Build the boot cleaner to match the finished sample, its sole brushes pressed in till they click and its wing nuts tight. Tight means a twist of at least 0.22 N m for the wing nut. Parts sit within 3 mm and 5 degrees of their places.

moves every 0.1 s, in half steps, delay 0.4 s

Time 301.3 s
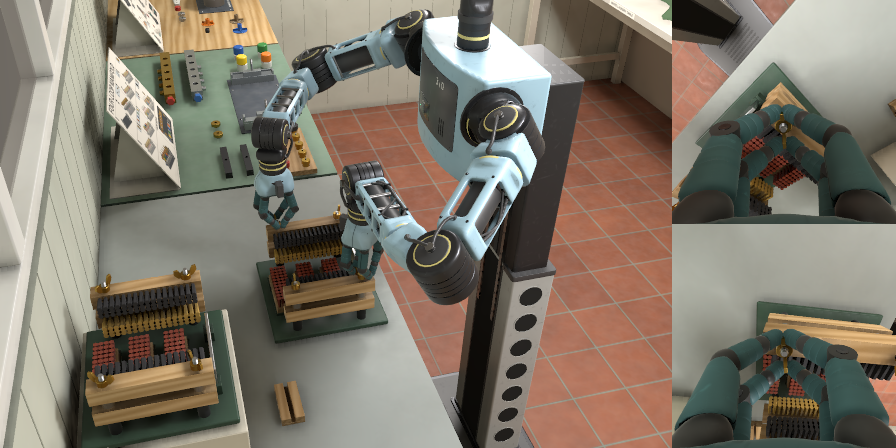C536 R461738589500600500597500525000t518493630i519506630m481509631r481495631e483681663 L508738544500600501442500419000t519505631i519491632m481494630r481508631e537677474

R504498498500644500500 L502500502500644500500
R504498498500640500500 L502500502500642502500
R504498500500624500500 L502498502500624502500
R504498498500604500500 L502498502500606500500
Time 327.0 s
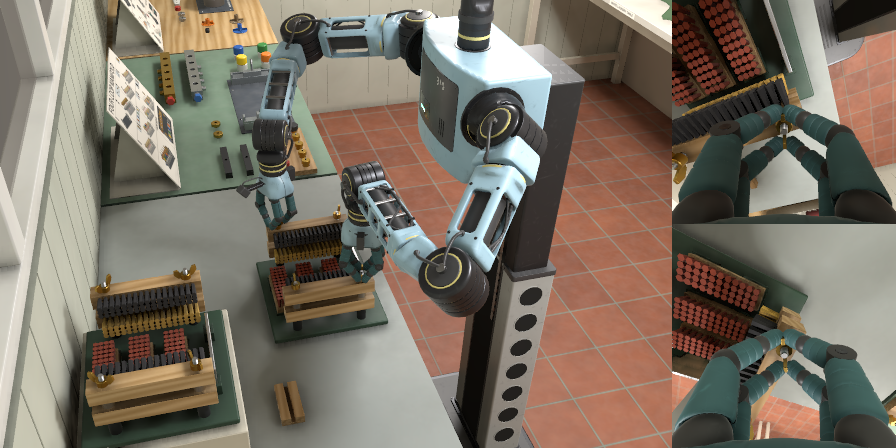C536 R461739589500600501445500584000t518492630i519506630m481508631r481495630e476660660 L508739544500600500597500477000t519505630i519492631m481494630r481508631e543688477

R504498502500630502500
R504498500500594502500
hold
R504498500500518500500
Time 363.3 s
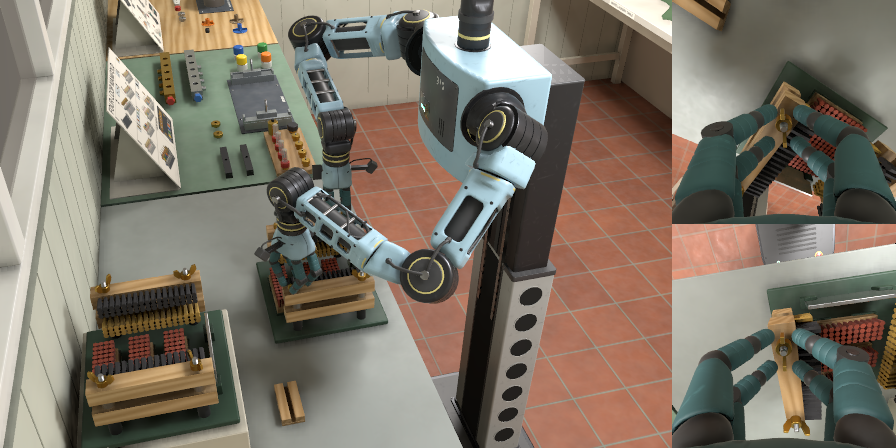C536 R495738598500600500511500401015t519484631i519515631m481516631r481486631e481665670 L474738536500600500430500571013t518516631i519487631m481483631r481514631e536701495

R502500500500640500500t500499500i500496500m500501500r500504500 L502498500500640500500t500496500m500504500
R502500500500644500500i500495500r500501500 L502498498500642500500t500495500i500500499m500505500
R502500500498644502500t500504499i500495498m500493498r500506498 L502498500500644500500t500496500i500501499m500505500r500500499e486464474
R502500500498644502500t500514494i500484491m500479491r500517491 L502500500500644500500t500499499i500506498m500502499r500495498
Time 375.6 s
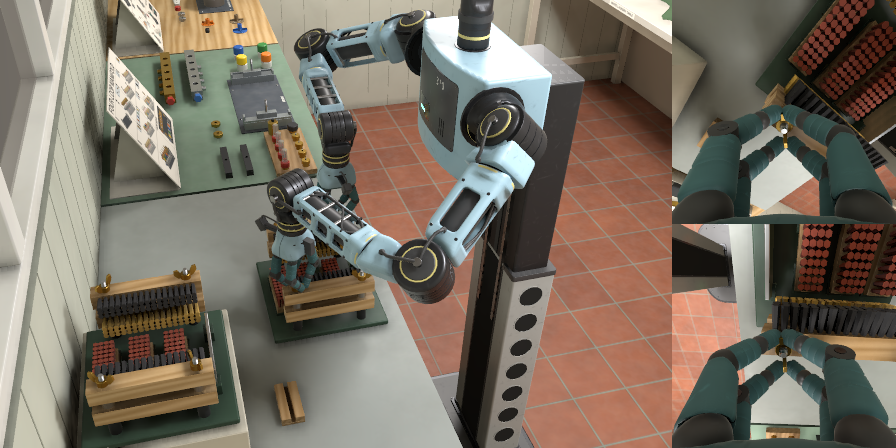C536 R495739598500600501402500480000t518491630i519504630m481508631r481495630e485674672 L474739536500600499568501573000t519505629i519492630m481495630r481509631e532691487

R502498500500646502500 L502498500500650500500e488470488
R502498500500646502500 L502498500500650500500
R502498498500646502500 L502498500500650498500
R502498500500646502500 L502498500500650498500
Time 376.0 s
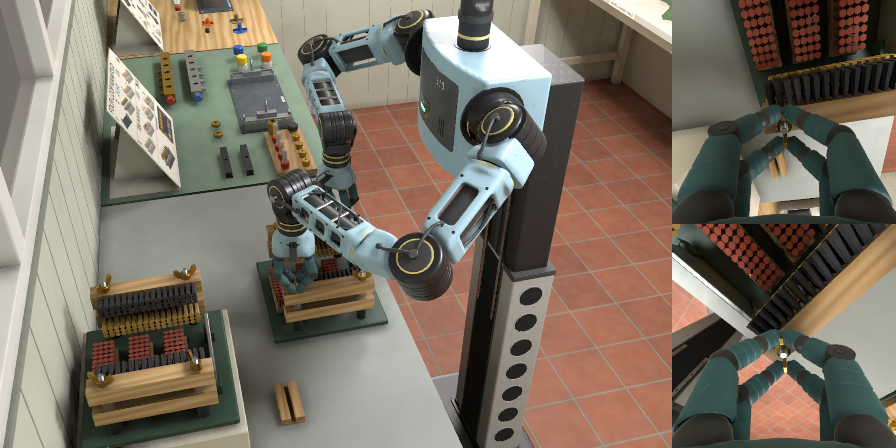C536 R495739598500600500421500561000t518491630i519504630m481508631r481495630e487678673 L474739536500600499600500494000t519505629i519492630m481495630r481509631e530687485

R502498500500638502500 L502498500500642498500
R502498500500598502500 L502498500500602500500
R502498500500554500500 L502498500500556500500
hold
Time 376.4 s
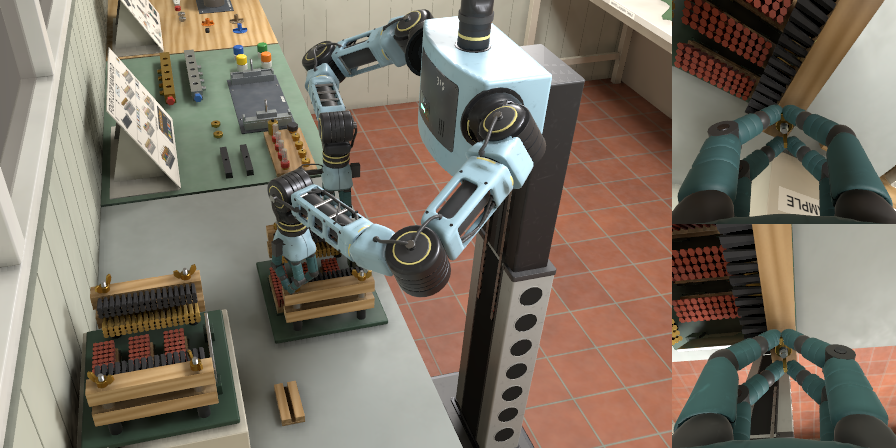C536 R495739598500600500494500600000t518491630i519504630m481508631r481495630e489683674 L474739536499600500559500419000t519505629i519492630m481495630r481509631e529682483

hold
hold
R502498500500500502500
hold
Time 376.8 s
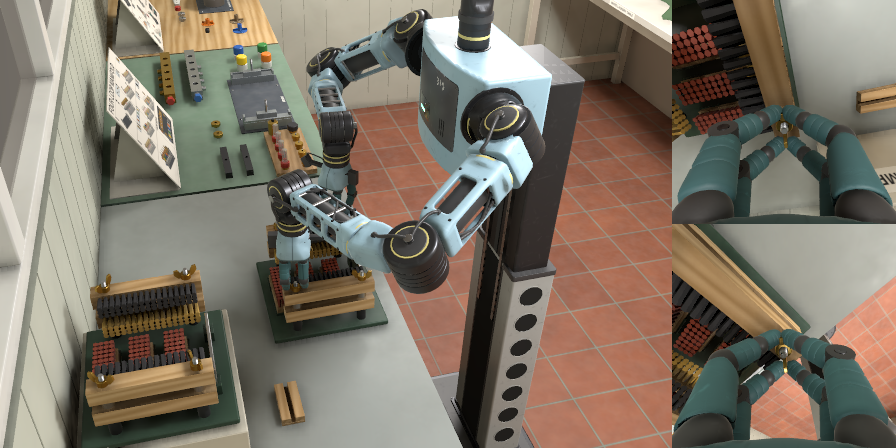C536 R495739598500600500554500584000t518491630i519504630m481509631r481495630e492686674 L474739536500600500498500400000t519505629i519492630m481495630r481509631e528680482

hold
hold
R502498500500536500500 L502496500500538500500
R502498500500572500500 L502496500500574500500t499483490m500531478r500467478
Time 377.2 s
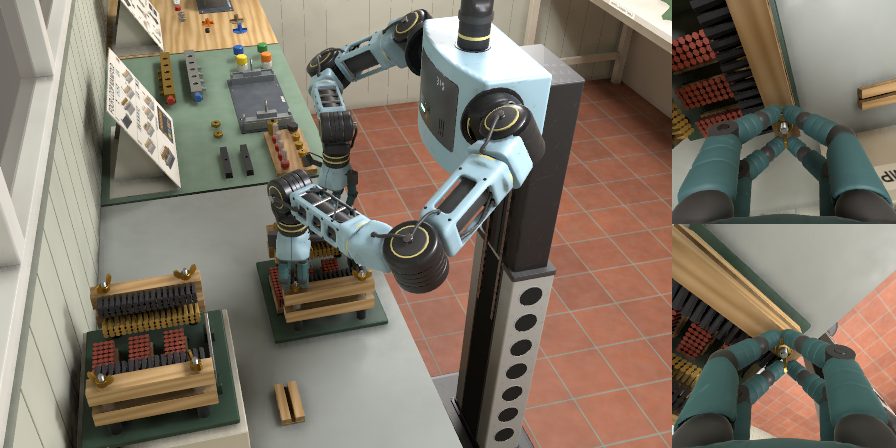C536 R495739598500600500555500583000t518491630i519504630m481508631r481495630e492687674 L474739536500600500496500400000t519505629i519492630m481495630r481509631e528680482

R502498500500600500500 L502498500500604500500
R502498500500608502500 L502498500500612500500e492480498
R502498500500610502500 L502496500500614500500
R502498500500608502500 L502498500498612500500
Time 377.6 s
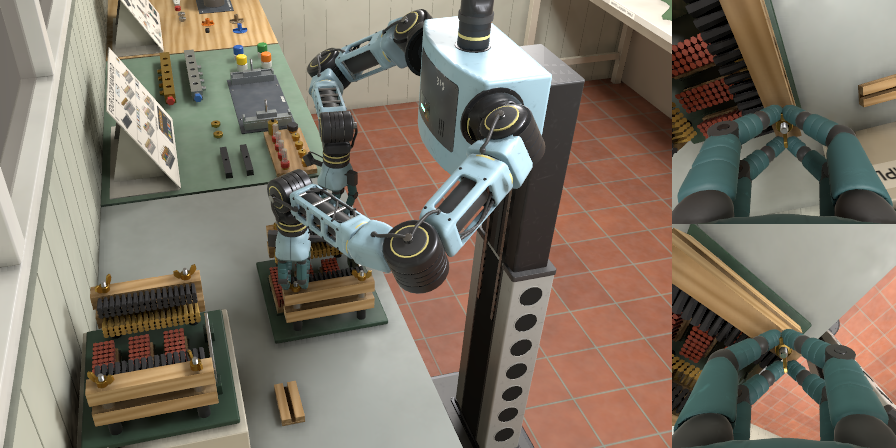C536 R495739598500600500563500578000t518491630i519504630m481509631r481495630e492687674 L474739536500600500486500401000t519505629i519491630m481495630r481509631e528679482

R502498500500594500500i500474482 L502498500498598500500
R502498500500576500500 L502498500500580500500
R502498500500548500500r500527480 L502496500500550500500t500485491i500533478m500528479r500464476
Rt501522488i500476483m500465477r500526481
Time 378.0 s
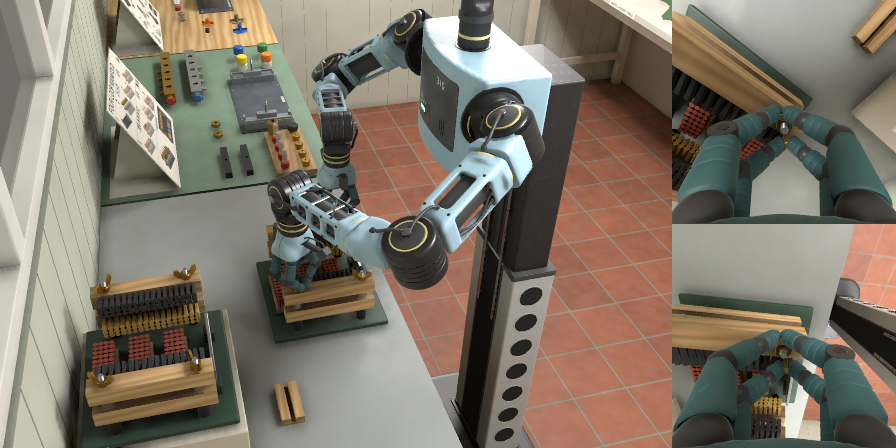C536 R495739598500600500596500527000t518490630i519504629m481509631r481496630e495690674 L474739536500600500430500428000t519505629i519491631m481496630r481510631e527677481

hold
L500498500500506500500
hold
Rr500525482
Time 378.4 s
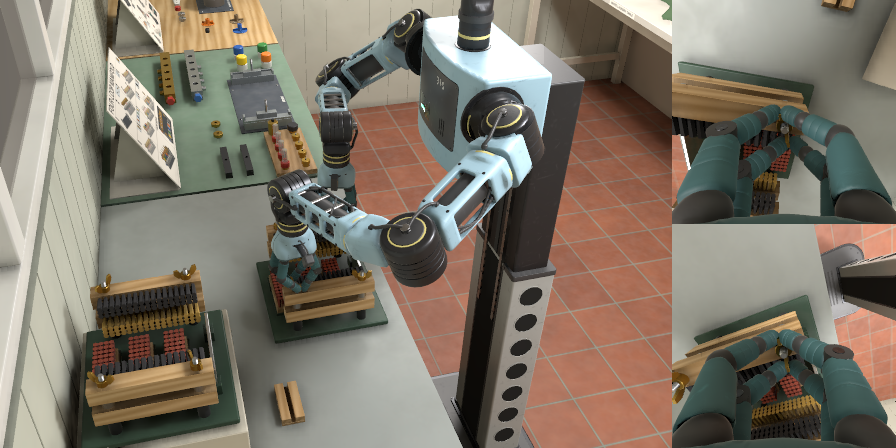C536 R495739598500600500599500488000t518489630i519502629m481511631r481497629e497693673 L474739536500600500407500462000t519504629i519490631m481498630r481512632e526675481

Lt500486492i500534477m500527480
Rt501512495i500488493m500480491r500514492 L502496500t500493497i500519491m500515492r500480491
R502496500t499500500i500499500m500501500r500501500 Lt499500500i500501500m500501500r500501500
R502494500t500498500i500502500m500502500r500498500 L502494500t500502500i500498500m500498500r500502500
R502494500t500496500i500504500m500504500r500496500 L502494500t500504500i500497500m500496500r500504500
R502490500t501490500i500515500m500509499r500485500 L502488500t500512500i500491499m500486499r500509499
R502482500t501485500i500521501m500514499r500480501 L502478500t500518502i500484499m500479500r500514499
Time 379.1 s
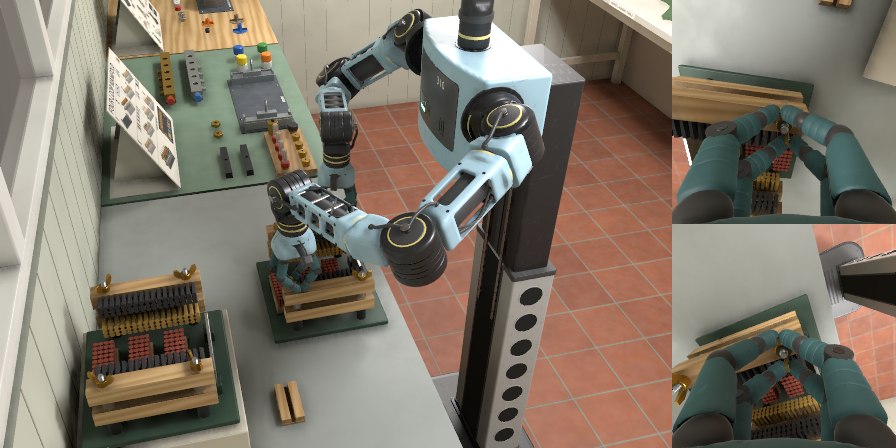C536 R495739598500600500599500487000t518488631i519503629m481512632r481497630e497693673 L474739536500600500407500464000t519504629i519489631m481497630r481512632e526675481

R498468502t501492500i500517501m500510499r500484501 L504462490i500488499m500483500r500509499
R490452506m500505500e474470502 L506442474t500509501i500495499
R470438518r500496500e468450514 L512428454i500501500m500496500
R446426534m500499500e474440524 L518422436i500501500
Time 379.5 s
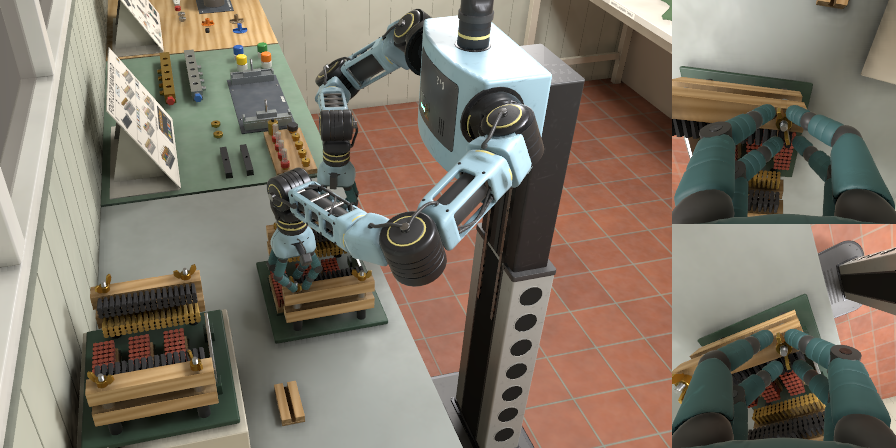C536 R495738598500600500599500485016t518480631i519512630m481519632r481488630e497693673 L474737536500600500406500465015t519513629i519482631m481488630r481519632e526674481

R430428544m500499500e486442534 L520428434t500501500
R428438546 L518444442
R438456542 L514464460
R452472534 L508482480
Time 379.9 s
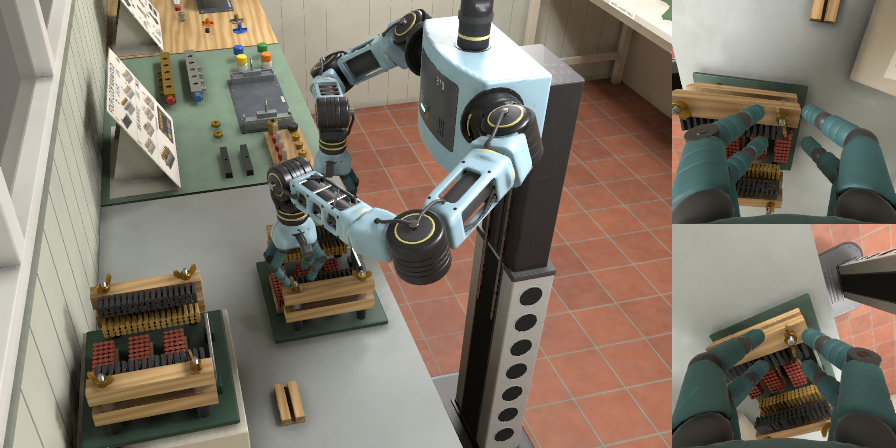C536 R492730599500600500599500485035t518474631i519525631m481526631r481475631e494689674 L475728531499600500406500465034t519525631i519474631m481475630r481526631e528671477

R468486522 L504492492
R484494512
hold
hold
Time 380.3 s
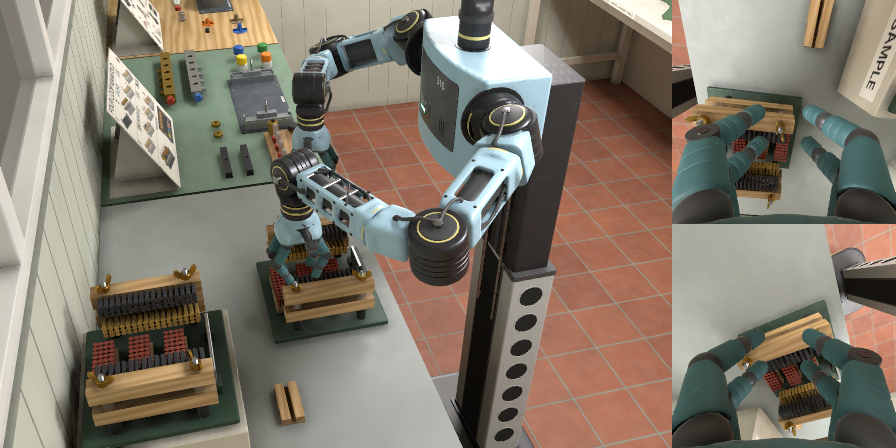C536 R480720606500600500599500485035t518474631i519525631m481526631r481475631e492681680 L477719522499600500406500465035t519525631i519474631m481475630r481526631e535666471

hold
hold
hold
hold
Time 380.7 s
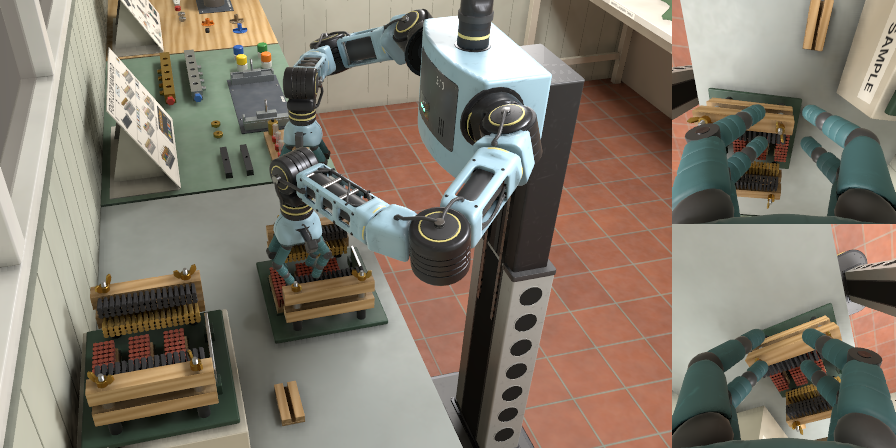C536 R476719608500600500599500485035t518474631i519525631m481526631r481475631e493679682 L477718521500600500406500465035t519525631i519474631m481475630r481526631e535666471

hold
hold
hold
hold
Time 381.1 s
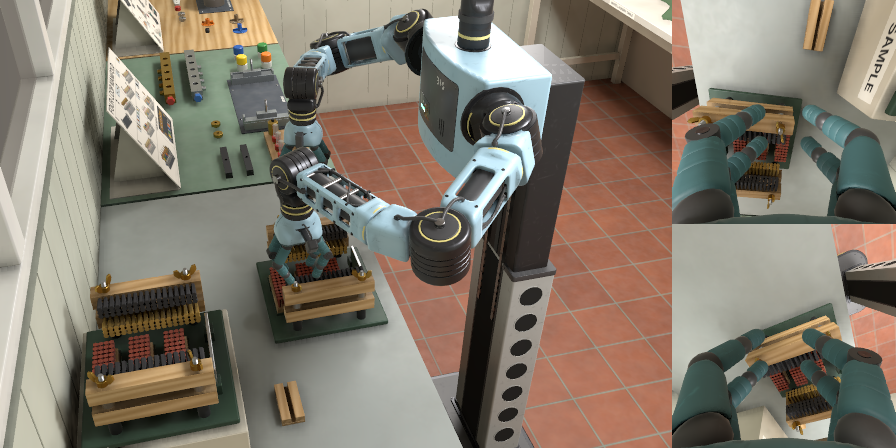C536 R477719608500600500599500485035t518474631i519525631m481526631r481475631e493679682 L477718521500600500406500465035t519525631i519474631m481475630r481526631e535666471

hold
hold
hold
hold
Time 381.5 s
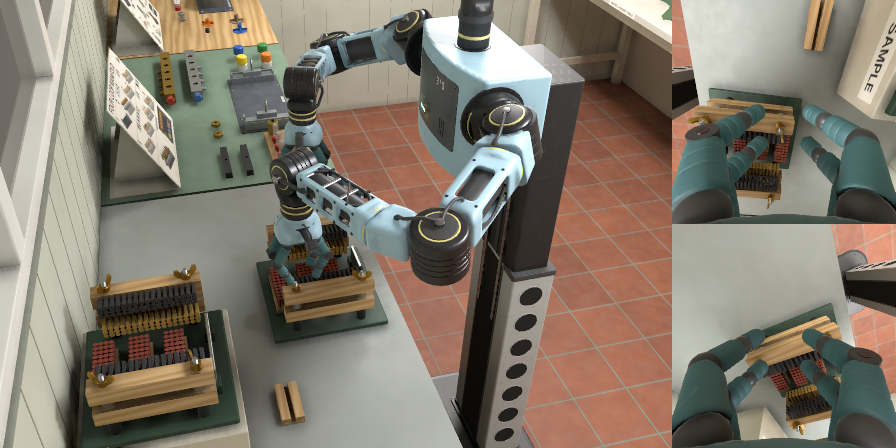C536 R476719608500600500599500485035t518474631i519525631m481526631r481475631e493679682 L477718521500600500406500465035t519525631i519474631m481475630r481526631e535666471

done
